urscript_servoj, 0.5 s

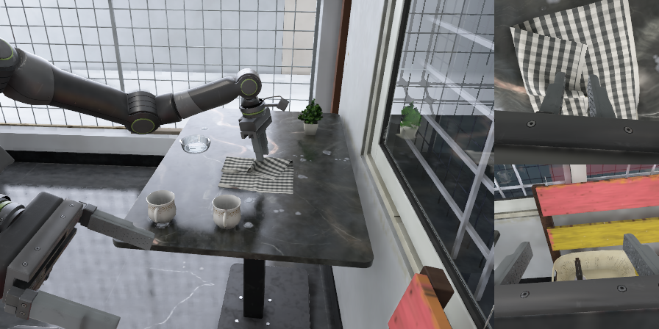R joints 30 29 140 17 -99 26, 547 -270 990, 93 0 -38, 0 -100 0, 110. L joints 48 36 56 31 -96 -29, 672 458 775, 20 0 -98, -36 -93 -7, 26. Torso joints 567. Camera 689 -575 1288, -5 88 -47, 100 6 1
servoj([0.5217, 0.5011, 2.4380, 0.2901, -1.7257, 0.4463]) # right
rq_move(0) # right
servoj([0.8395, 0.6246, 0.9755, 0.5413, -1.6792, -0.5082]) # left
rq_move(194) # left
set_torso([0.567])

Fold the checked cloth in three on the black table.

servoj([0.5220, 0.5022, 2.4402, 0.2908, -1.7274, 0.4476]) # right
servoj([1.0199, 0.5900, 0.5386, 0.5470, -1.4897, -0.7088]) # left
